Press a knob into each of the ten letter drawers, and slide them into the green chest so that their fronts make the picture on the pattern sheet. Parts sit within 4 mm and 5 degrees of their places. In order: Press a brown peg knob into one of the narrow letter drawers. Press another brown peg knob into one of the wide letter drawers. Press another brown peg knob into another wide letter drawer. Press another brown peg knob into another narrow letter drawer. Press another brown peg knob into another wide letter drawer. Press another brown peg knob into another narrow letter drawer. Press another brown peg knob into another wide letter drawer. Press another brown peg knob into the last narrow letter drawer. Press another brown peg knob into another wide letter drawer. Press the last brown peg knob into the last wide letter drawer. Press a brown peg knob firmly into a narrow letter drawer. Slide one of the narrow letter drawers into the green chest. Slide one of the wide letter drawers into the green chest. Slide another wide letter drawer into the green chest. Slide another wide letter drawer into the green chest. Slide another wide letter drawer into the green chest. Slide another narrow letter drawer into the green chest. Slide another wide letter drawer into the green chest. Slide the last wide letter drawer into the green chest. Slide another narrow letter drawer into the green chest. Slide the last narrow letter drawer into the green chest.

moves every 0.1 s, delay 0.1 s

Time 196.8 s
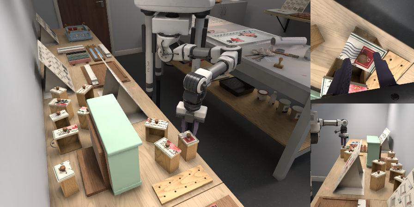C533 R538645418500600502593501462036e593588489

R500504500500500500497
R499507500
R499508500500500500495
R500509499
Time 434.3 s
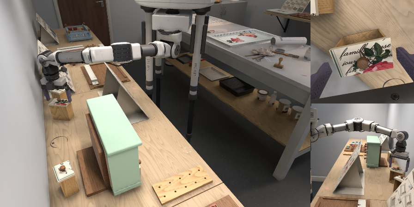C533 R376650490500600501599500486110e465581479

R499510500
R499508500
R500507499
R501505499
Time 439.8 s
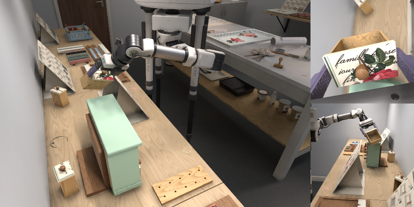C533 R446597457430563534566538565100e568586468

R548494478510486509500
R550497478510486509500
R550499478510486509500e535525533
R548502477509486508500
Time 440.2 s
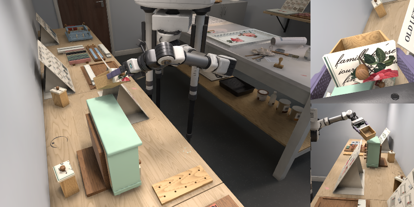C533 R465594448416548527546535582100e585598479

R547506476509485508500
R547511476509485508500
R545517475509485508500
R541521472508485507500
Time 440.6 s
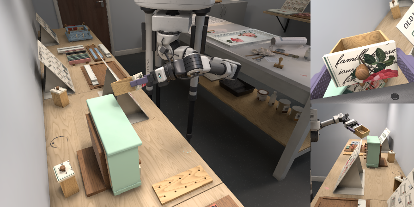C533 R485596438407535513524528593100e597608493

R537526470508485506500e510523525
R534530469508485506500
R528535469507485505500
R521539470506486505500
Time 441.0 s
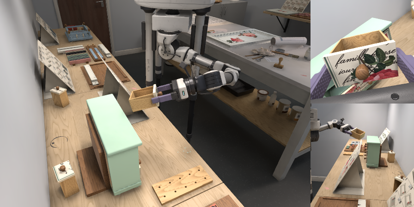C533 R501607426403525496501518598100e601619503

R515540471506488504500
R511538472505489503500
R507535474505490502500
R504533477504491502500e494513499
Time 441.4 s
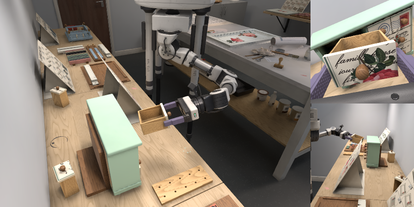C533 R508623414404520481482509598100e600629506

R502529479503493502500
R499525482502494502500
R498520484502495502500
R496517486502496501500
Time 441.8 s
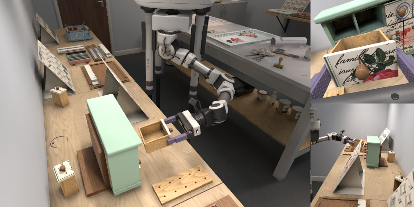C533 R509634406406519473473504596100e597634505

R495511489502497500500
R495507493501498500500
R495503497
R496501499
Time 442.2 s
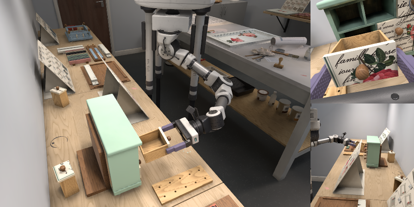C533 R507640400407518468468501595100e594636503

hold
hold
hold
R497499498
R493498496500499501500
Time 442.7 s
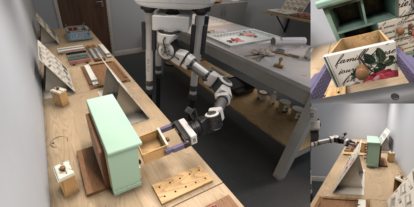C533 R506641400407518468467501595100e594636503

R492498496
R492499497
R493499497
R494500497
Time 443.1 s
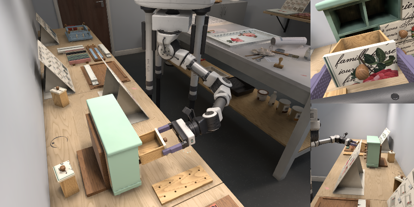C533 R503640398407518467467500594100e593636501

R497499497
R498498497
R499497497
R499499498500500501500
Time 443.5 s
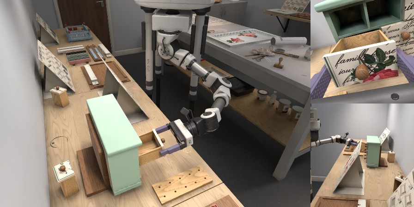C533 R502640397407518467467501594100e592636499

R498500499499499503500
R498502500498498504500
R497502500497497505500
R497503500497496506500
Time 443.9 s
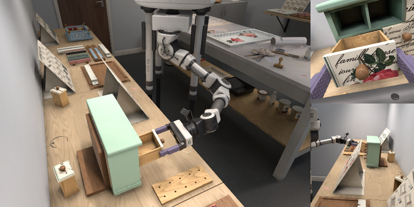C533 R501640397407515466466500594100e591638500

R496503500497496507500
R495504500497496507500
R494504500497496507500
R495504500497496506500
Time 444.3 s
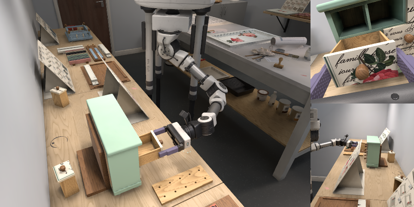C533 R500641397408507462462500593100e588646503

R496503501498497504500
R497503501499498503500
hold
hold
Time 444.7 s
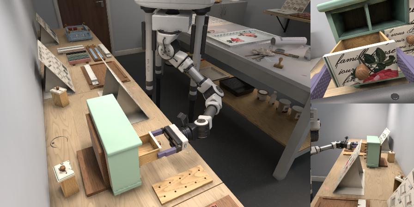C533 R498643397410499457457500590100e585652506

R500500500
hold
R499500500
R497499499
R495499499
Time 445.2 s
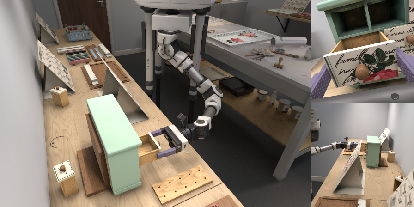C533 R497643397410498457457500590100e585652506

R494499498
R492499497
R489500495
R487501494499500501500
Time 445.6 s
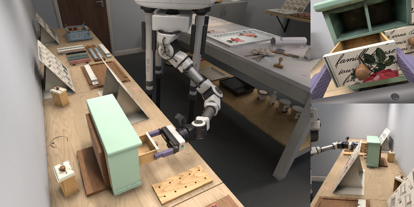C533 R494643396410499457457500590100e584652504

R486501494
R487500494
R488499494
R490499495
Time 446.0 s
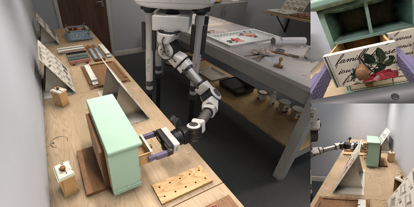C533 R489643394410497457457500590100e581653501

R492500496
R494500497
R495500498
R496501498500500501514
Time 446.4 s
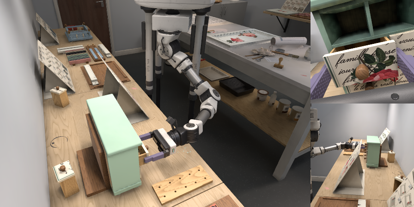C533 R486643392410497457457501590100e579652498

R497501499500500501508
hold
hold
hold
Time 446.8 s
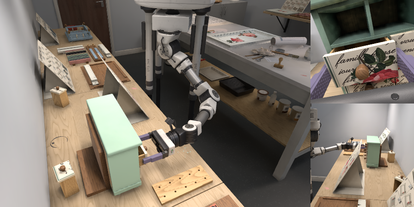C533 R485644392410497457457500590106e578653498

hold
R501500500
R503500501
R505500502
R507500503
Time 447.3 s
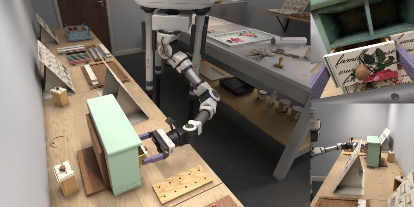C533 R485643392410497457457500590108e578653498

R508500504
R509500504
R508501504
R506501504
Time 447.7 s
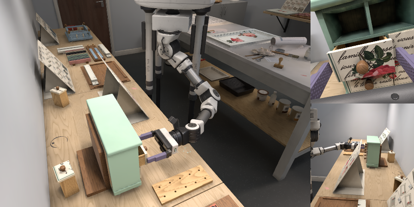C533 R489643393410497457457500590108e580653500

R505500503
hold
hold
hold
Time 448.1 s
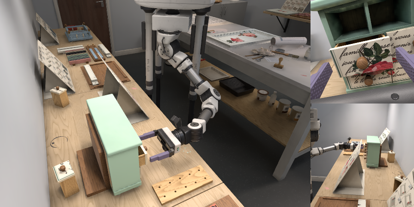C533 R491644395410497457457500590108e581654502

R500500500500500500474
hold
hold
hold
hold
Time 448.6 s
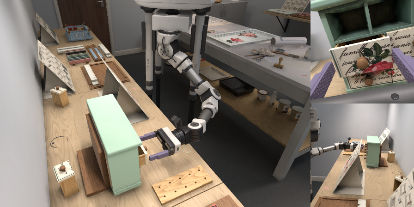C533 R491644395410497457457500590097e581654502

hold
R498500500
R496500499
R494500498
R492499496
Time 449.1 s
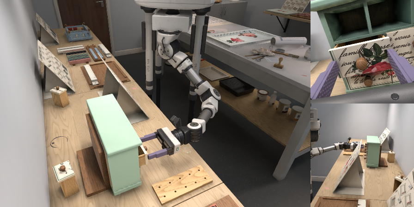C533 R490644394410497457457500590082e581654501

R491499495
R490499495
R491500495
R491499495
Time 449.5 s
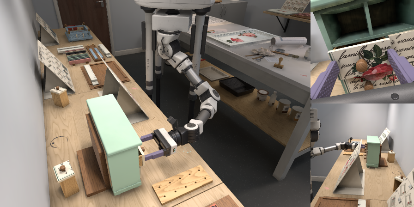C533 R486643393410497457457500590082e579653499

R492499496
R493500497
R495501498
R497500498
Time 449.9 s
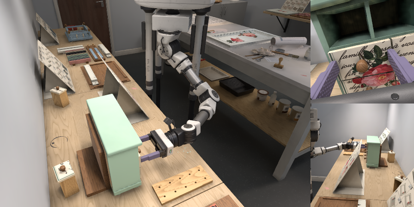C533 R483643391410497457457500590082e577653496

R497500498
R497500498
hold
hold
R500500500e502497500
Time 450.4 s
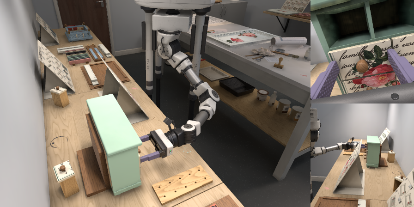C533 R483643391409497458458500591083e577652496

R504500502
R512499507499500500500
R519497512498501499500
R519487518496503497500
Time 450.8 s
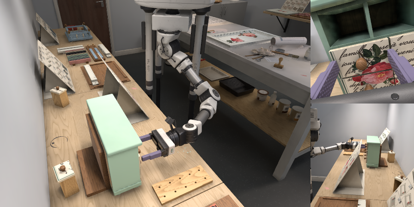C533 R486643393409497458458501591082e579652498

R512476523493506495500
R503466529491510493500
R495462534489512491500
R487461537488513491500
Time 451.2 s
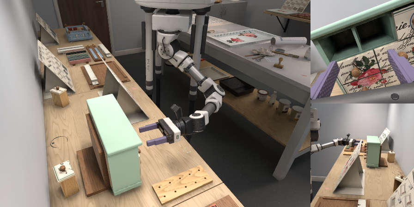C533 R490634401406499465465511593082e586648502

R481463537488513491500
R478466535488513491500
R476469533489513491500
R471472532489514492500
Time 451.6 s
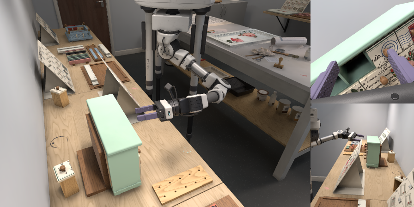C533 R482618418402509484487533594082e591637499

R467474532489515492500
R463478533490515491500e494469474
R461481535490514491500
R460483537490514491500
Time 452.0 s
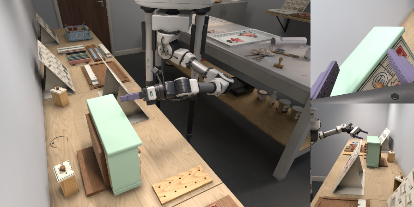C533 R468608431402520502511547588082e590626490

R460485537490515491500
R459489536491515491500
R459492535491514491500
R458495534491514491500e470467472
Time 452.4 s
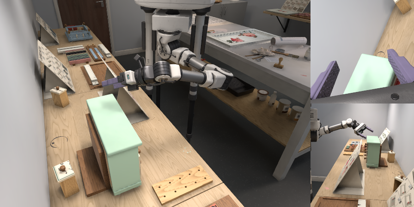C533 R452602447408534518535555576082e583613478

R458498534490514491508
R458500534490514491500
R458501534491514491500
R459502533491514491500
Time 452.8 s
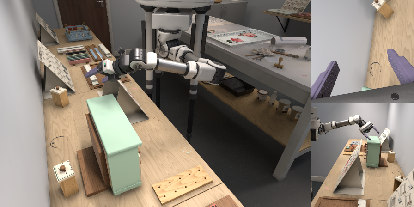C533 R435601461418549530556559559082e569600467

R460505534490514491500
R460507533490514491500
R459508531490514490500e444470489
R460510531490513490500
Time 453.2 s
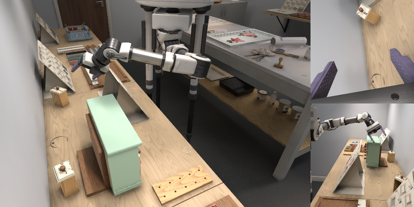C533 R420603473430561537571557540090e549588459

R461510532489513490500
R462511532489513490500
R463513531489513490500
R464513529489512490500
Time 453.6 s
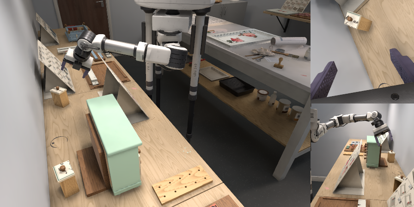C533 R402608488450578538586549514090e523578458

R465513528488512491500
R466513528488511491500
R466513528488511490500
R465513527487511490500
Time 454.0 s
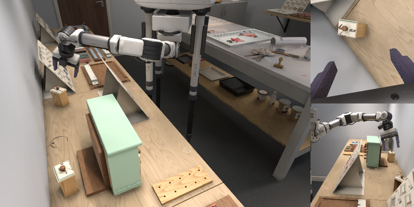C533 R388614500468589531593537491090e498571463

R465514527487512490500
R466515526487511490500
R467518526487511490500
R469525525487510491500
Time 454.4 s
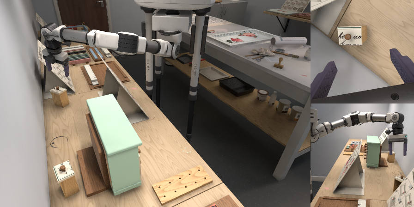C533 R374620511486597518594519471090e473569477

R473532524488510492500
R478535519491508493500
R484534514493505495500
R490531508496503498500
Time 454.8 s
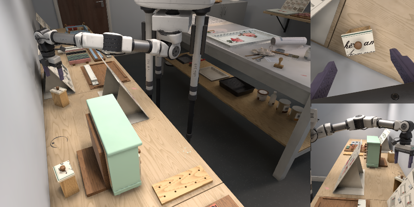C533 R364631520498600506590504457090e453574495

R496528505e493509505
R499524502499500500500
R500519502
R500512501
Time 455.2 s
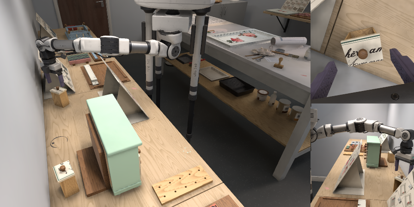C533 R362643522500600501589500455090e449579499

R501506500
R501502499
R500501500
hold
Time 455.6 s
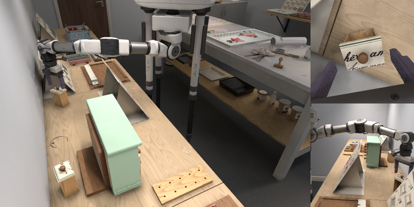C533 R362646522500600501589501455090e449580499

hold
R500502500
R501505499500501500500
R501508499
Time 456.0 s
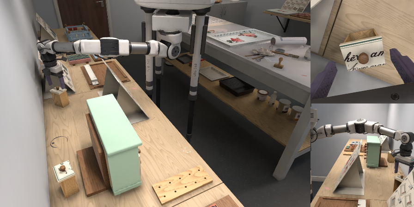C533 R362646522500600501589501455090e449580499

R501510498
R500513500
R500514500
R501513501500501500500
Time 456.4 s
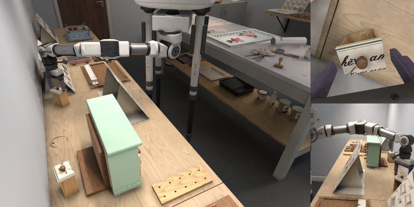C533 R362651522500600501589501454090e449582498

R501510500
R501508500
R501507500
R501505500
